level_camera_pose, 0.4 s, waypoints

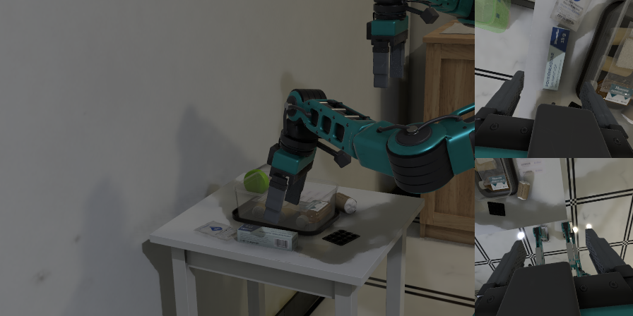R 304 329 1488, 0 100 0, 49 0 87, 94. L 63 525 1277, -23 97 12, 45 0 89, 89. Camera 610, -1 32 95, 100 4 0
R576582622500600500549500587094 L516631569477597512545500589089

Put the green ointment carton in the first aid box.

L510644572477597512546500589079
